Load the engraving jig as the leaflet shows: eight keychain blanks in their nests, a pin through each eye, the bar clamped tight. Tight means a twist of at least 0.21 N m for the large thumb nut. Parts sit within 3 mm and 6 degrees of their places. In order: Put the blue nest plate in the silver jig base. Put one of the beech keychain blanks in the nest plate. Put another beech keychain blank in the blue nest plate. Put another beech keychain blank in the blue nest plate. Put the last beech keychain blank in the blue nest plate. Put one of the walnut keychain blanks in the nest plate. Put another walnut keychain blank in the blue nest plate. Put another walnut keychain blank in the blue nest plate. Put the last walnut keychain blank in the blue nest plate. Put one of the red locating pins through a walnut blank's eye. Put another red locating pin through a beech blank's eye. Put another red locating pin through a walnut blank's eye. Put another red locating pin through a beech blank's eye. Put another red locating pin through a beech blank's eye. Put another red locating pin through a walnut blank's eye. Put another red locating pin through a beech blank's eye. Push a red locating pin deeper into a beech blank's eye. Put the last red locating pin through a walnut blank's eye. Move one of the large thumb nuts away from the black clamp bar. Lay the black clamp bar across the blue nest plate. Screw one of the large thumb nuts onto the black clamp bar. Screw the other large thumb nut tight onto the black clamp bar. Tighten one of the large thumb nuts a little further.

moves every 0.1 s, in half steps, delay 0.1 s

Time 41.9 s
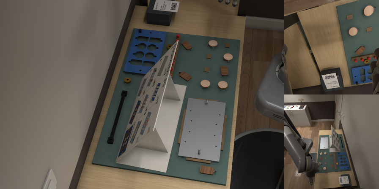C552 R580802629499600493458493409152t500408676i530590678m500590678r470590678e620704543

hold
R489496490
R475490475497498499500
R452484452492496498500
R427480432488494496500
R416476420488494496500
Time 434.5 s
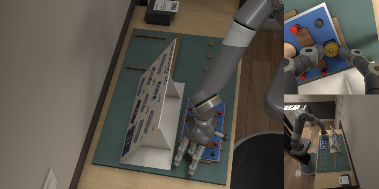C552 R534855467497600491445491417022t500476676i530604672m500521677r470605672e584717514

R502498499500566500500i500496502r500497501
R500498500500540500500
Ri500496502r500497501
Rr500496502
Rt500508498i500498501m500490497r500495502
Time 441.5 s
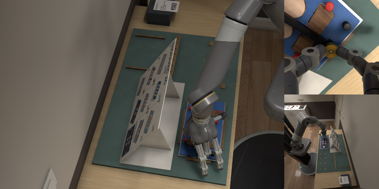C552 R533856467507599488544486411015t500479675i530595676m500517677r470595676e578720525

R502500499506496501500t500505498i500501500m500492497
R502500499507488503500t500500499m500500499
R502498499505460504500t500499500m500501500
R500498500503432501500t500499500m500502500
R500496500500412500500t500498500m500502500
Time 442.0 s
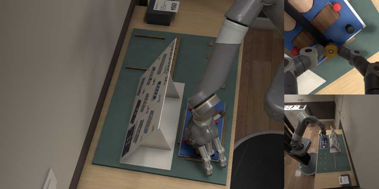C552 R533856467507600494563491423022t500475676i530596676m500521678r470595676e577721524

R500494500500402500500t500494500i500514492m500507500r500514493
R501496502500400500500t500493500i500517490m500507500r500517491
R500498500500398500500i500516490r500520488
R500500500500398500500t500499500i500515489m500502500r500515489
R502500499500404500500i500512491r500512491
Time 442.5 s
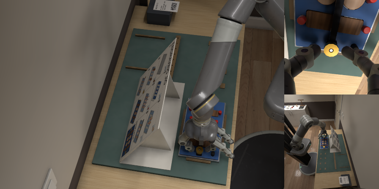C552 R533855466509600502599491508037t500468676i530613666m500529678r470614665e573725531

R500500500500420500500i500509493r500508494
R500502500500442500500
R498504501502470496500r500501499
R499508498505490492500
Ri500500499r500502498
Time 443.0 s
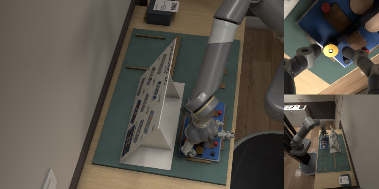C552 R533856465509599508580488559036t500469676i530624657m500529678r470623659e569729534

R500502500502502499500
Ri500502498
Ri500503497
Rt500504500m500496500r500502498
R500500500500502500500t500505500
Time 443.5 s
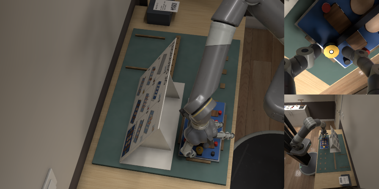C552 R533856465510599509580486559036t500469676i530621660m500529678r470623659e567730533

R500500500500504500500t500505500m500496500
R500500500500508500500t500505500m500496500
R500498500500512500500t500505500m500496500
R500498500500516500500t500505500m500496500
R501500502500522500500t500501500m500499500
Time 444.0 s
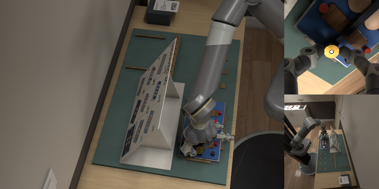C552 R533856465511599509584486553024t500476676i530620661m500523678r470622660e567730533

R501500502500530500500t500507497i500503497m500489496r500501499
R501500502500534500500t500515494i500499500m500477491r500498502
R500500500500536500500t500521491i500496503m500469486r500494505
R500498500500538500500i500494504r500492506
R500498500500538500500t500521492i500496503r500491506
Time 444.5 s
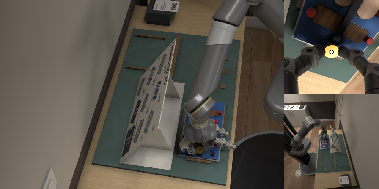C552 R533857465513599505596486524020t500477675i530613666m500520677r470618663e568729532

R502498499500536500500i500498502r500493505
R502498499500536500500r500492505
R500498500500536500500i500500499r500492505
R500500500500536500500
R501500502500536500500i500496502m500473488r500495503
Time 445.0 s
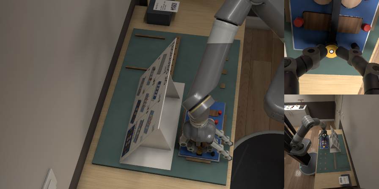C552 R533856466514599500598486489013t500481675i530608670m500517676r470605672e570727531

R501500502500538500500i500492505r500496502
R501500502500538500500
R501500502500536500500
R501500502500536500500t500519492i500498501m500472487r500497501
R500500500500538500500
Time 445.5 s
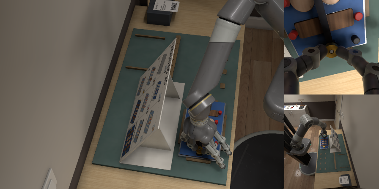C552 R533856466513599496588487455013t500480675i530600675m500517677r470600674e573724529

R502500499500536500500r500497501
R502500499500536500500i500499500m500471486r500497501
R503500501500538500500
R503500501500538500500
R503500501500536500500i500497501
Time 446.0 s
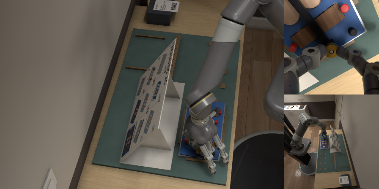C552 R533856467510599491567487427014t500480675i530598675m500518677r470595676e575722527

R503500501500538500500
R501500502500536500500
R502500499500522500500
R502500499
hold
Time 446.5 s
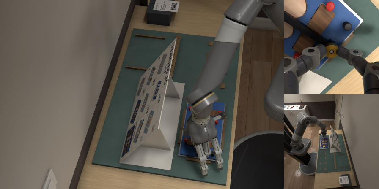C552 R533856467508599489545487412014t500480675i530596676m500518677r470595676e578720524

hold
R502500499504496502500t500517493i500499500m500475488
R502498499507488503500t500507498m500489496
R502498499505460504500t500499500i500501500m500499500
R502496499501430502500t500498500i500501500m500502500
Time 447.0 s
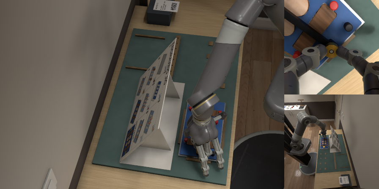C552 R533856467507599493552490415015t500479675i530595676m500518677r470595676e578720523

R500494500500412500500t500498499m500503500
R497494499500402500500t500498499m500503499
R499498498500398500500t500495499i500512494m500506499r500512494
R502500499500400500500t500494500i500517490m500506500r500520489
R500500500500400500500i500516490r500520488
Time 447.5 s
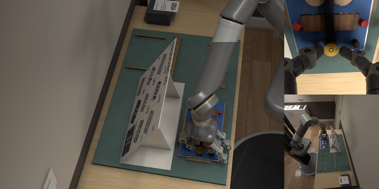C552 R533855466510600500599490488029t500473675i530602673m500525677r470601673e574724529

R498498501501402502500t500498501i500515489m500502501r500516489
R498498501500420500500i500513490r500511491
R500500500500442500500r500507494
R499506498502468496500i500505496r500504496
R499508498505492492500
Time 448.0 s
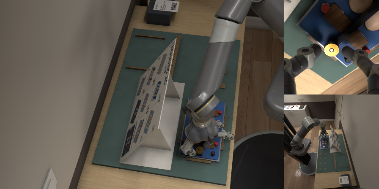C552 R533855465507600507581490558035t500470676i530623659m500528678r470623659e570727534

R499506498
Ri500501499r500501499
R503500501500500500500
hold
R500500500t500505500m500496500
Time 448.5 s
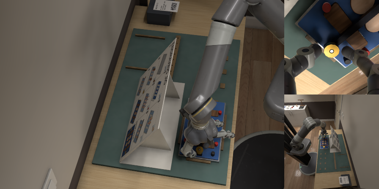C552 R533856465510599509580487559035t500470676i530625657m500528678r470624657e567730533

R500498500500502500500t500506500m500495500
R498498501500506500500m500495500
R498500501500508500500t500506500m500495500
R501500502500510500500t500506500m500495500
R501500502500516500500t500501500m500499500
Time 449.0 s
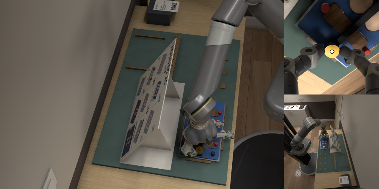C552 R533856465510599509582487555023t500476676i530625657m500523678r470624657e567730533

R501500502500524500500t500508497i500497503m500488496r500498502
R501500502500530500500t500515493i500493506m500477490r500495504
R501500502500534500500t500521490i500493506m500468485r500493506
R501500502500538500500t500521491i500492506r500492506
R501498502500536500500i500492506m500469486r500492506
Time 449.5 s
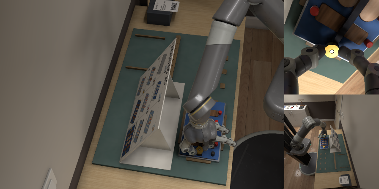C552 R533856465512599506594487532021t500477676i530619662m500521678r470619661e568728532

R501498502500528500500i500492506r500492506
R501498502500518500500i500492505r500492505
R502500503502514499500i500492505r500492505
R501500506502512499500i500492505r500492505
R501500506500512500500i500492505r500492504
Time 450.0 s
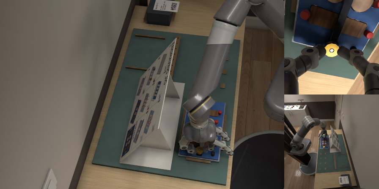C552 R533856465513599503598487513018t500478675i530607670m500520677r470608669e569727531

R501500506500516500500t500520492i500493504r500492504
R501500506500524500500r500493504
R501500506500532500500
R503500505500536500500t500520492i500498501r500496502
R502500503502538499500
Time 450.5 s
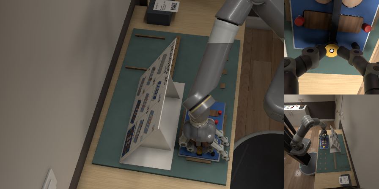C552 R533856466513599500599487489017t500479675i530599675m500519677r470597675e571726530

R502500503502538499500
R503500501500538500500
R503500501500538500500
R503502501499536498500
R500500500500496500500
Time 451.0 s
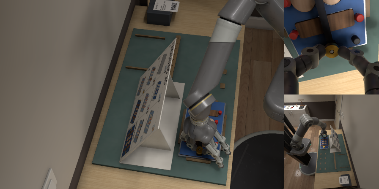C552 R533856466513599496590487459019t500478676i530597676m500521678r470594676e573724529

Ri500499500m500471486
hold
Ri500499500m500470486
Ri500498500
Rt500519492m500471487
Rt500510497i500500501m500485495
R502498499t500501500i500502500m500499500
R502496499t500499500m500501500
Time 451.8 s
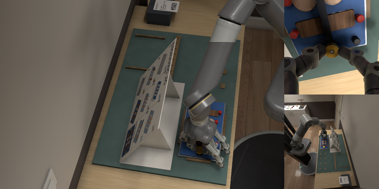C552 R533856466513599497591487460020t500478676i530595676m500521678r470594676e573724529

R500496500t500498499m500502499
R500492500t500498499m500503499
R502484499t500495499i500509495m500505499r500510495
R503480505t500494500i500516491m500504500r500517491
R504482514500498500500t500496500i500516490r500517490
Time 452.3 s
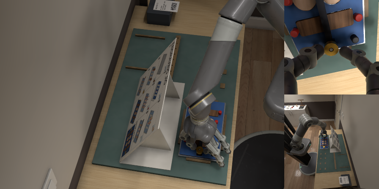C552 R533855466513599496591487460026t500475676i530596676m500524678r470595676e574723529

R507486538500488500500i500515489r500516489
R514488572500478500500i500513490r500513491
R520494601500470500500i500511492r500509493
R523502617499464498500r500506495
R524504619499462498500
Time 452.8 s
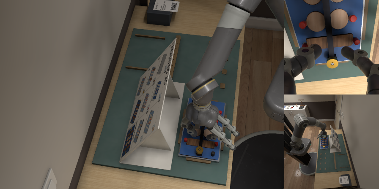C552 R536850481513599498596487475034t500470675i530622659m500527678r470621660e583718537

R523502617502464499500i500501499
R525498616502464499500
R524498619502464499500
R520506601502470499500
R513518570502480499500e512512547
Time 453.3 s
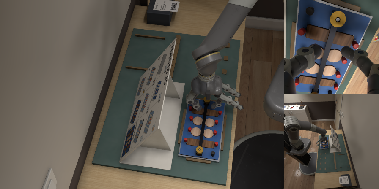C552 R542851510513599502599487507034t500470675i530624657m500527678r470624657e599714551

R506524536502488499500e494520544
R501524513e485514521
R501516502
hold
hold
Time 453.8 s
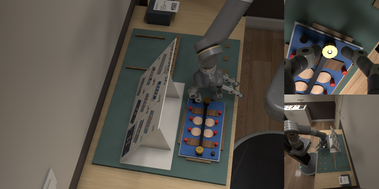C552 R545856524513599504597487522034t500470675i530625657m500527678r470624657e599717559

hold
hold
Rt500504500m500496500
R497500499500502500500
R496500498500506500500t500504500
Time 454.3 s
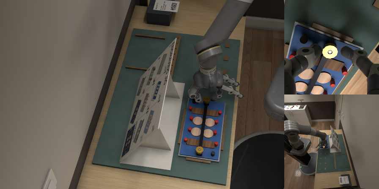C552 R545856524513599504597487521031t500471675i530625657m500526678r470624657e599717559

R499500498500508500500t500504500m500496500
R500500500500510500500t500504500
R500500500500518500500t500499500m500496500
R500500500500524500500t500504499i500499501m500495499
R500500500500530500500t500512496i500494505m500483494r500495505
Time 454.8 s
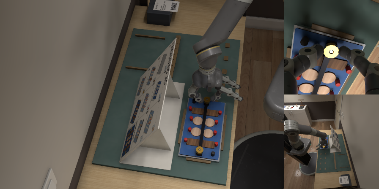C552 R544856524513599503599486509025t500474676i530625657m500522678r470624657e599717558

R499500498500534500500t500520493i500493506m500473488r500493506
R499500498500536500500t500521492i500492506m500470486r500493506
R500500500500536500500i500492506m500469486r500492506
R500500500500536500500i500492506r500492506
R500500500500536500500i500492505r500492506
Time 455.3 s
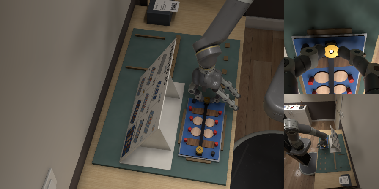C552 R544856524514599498596486476020t500477675i530614665m500520677r470615665e599716556

R500500500500536500500i500492505r500492505
R501500502500534500500i500492505r500493504
R501500502500534500500i500492505r500495503
R501500502500536500500i500492505r500494503
R500500500500536500500
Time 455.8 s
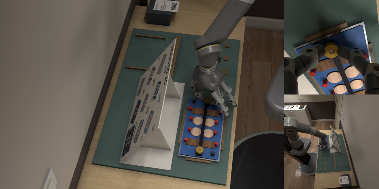C552 R544856524512599494584487448020t500477675i530603672m500520677r470605672e600714553

R502500499500536500500
R503500501500536500500i500499500r500495502
R501500502500536500500
R501500502500536500500t500519493r500495502
R500500500500536500500i500498501
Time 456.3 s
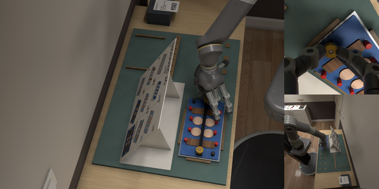C552 R545856525509599490558487420015t500479675i530598675m500517677r470597675e601713550

R500500500500536500500
R500500500500536500500
R500500500500536500500
R500500500500536500500
R500500500498536501500
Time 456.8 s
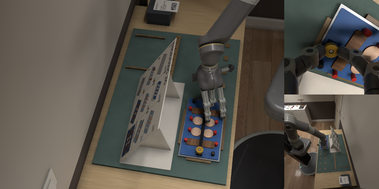C552 R545856525505599488526487404018t500478675i530596676m500519677r470595676e602711546

R500500500498536501500
R500500500500536500500
R502500499500536500500
R502500499500536500500
R500502500500536500500
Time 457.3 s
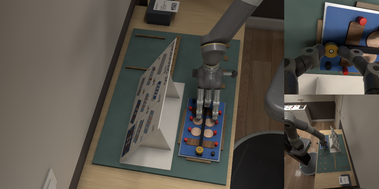C552 R545856525500599487492487401019t500477676i530596676m500520678r470595676e604710543

R500502500500536500500
R500500500500536500500
R500500500500536500500
R500500500500536500500
R499500498500536500500
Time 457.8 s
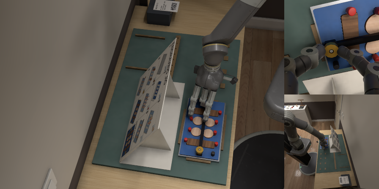C552 R546856525496599488459487410016t500479675i530596676m500518677r470594676e605709539

R500500500500536500500
R500500500498536501500
R499500498498536501500
R499500498500536500500t500519492i500499500m500471486
R499500498500536500500
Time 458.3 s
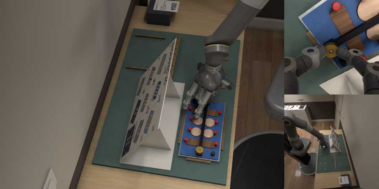C552 R546856525491599489430486430015t500479675i530596676m500517677r470594676e605708536

R500500500500536500500
R499500498500536500500m500472487
R499500498500536500500
R500500500500536500500
R499500498500536500500
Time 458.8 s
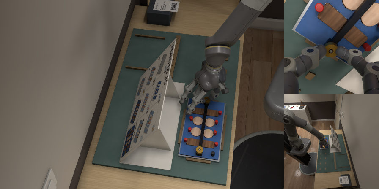C552 R547856525488599493410487458015t500479675i530595676m500517677r470594676e606707533

R499500498500534500500
R499500498500520500500
hold
hold
hold
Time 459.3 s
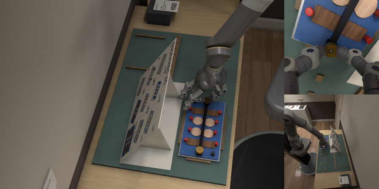C552 R547856524488599495404487476016t500478675i530595676m500517677r470594676e606707531

R499500498500496496500t500511496m500484494
R499500498502488492500t500501500m500499500
R500500500503460493500t500498500m500502500
R500498500501430497500t500497500m500503500
R500496500500414500500t500497500m500503500
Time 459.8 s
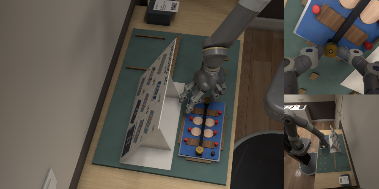C552 R546856524493600495411491455021t500476676i530595676m500520678r470594676e604708532

R500496500500406500500t500494500i500509496m500507500r500509496
R500498500500402500500t500494499i500517491m500507499r500517491
R498500501500400500500i500520488m500505500r500517490
R499500503500400500500t500499500i500519487r500516489
R500498500500400500500i500513490r500514489
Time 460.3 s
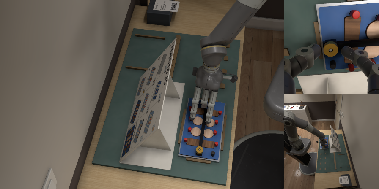C552 R545855525500600491483491402036t500469675i530613667m500528678r470611668e604709537

R500500500500416500500i500508493r500511492
R501500502500440500500i500503497r500507495
R501504502496468498500i500505496
R500508500492490498500
hold
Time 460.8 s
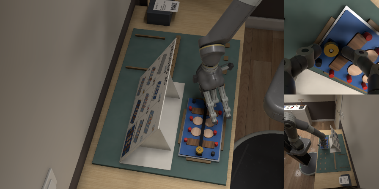C552 R545856525506599490541489409036t500469676i530622659m500529678r470624657e603710543

Ri500501499r500501499
Rr500501499
R500500500499500498500
hold
hold
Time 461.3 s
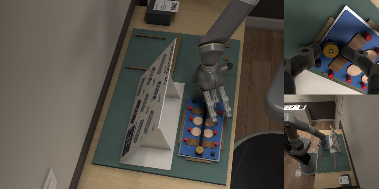C552 R545856525507599488541486410036t500470676i530624657m500529678r470623658e602711546

Rt500503500m500497500
R500500500500504500500t500505500m500495500
R500500500500506500500m500495500
R500500500500506500500t500505500m500495500
R500500500500510500500t500505500m500495500
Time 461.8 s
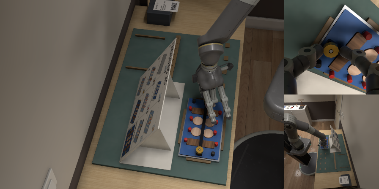C552 R545856525507599488538486409027t500474676i530624657m500524678r470623658e602711546

R500500500500516500500t500499500m500495500
R502500499500522500500t500501500m500499500
R502500499500528500500t500508498i500498502m500489496r500499500
R500500500500534500500t500517494i500494505m500478491r500496503
R500500500500538500500t500522491i500493506m500469485r500493506
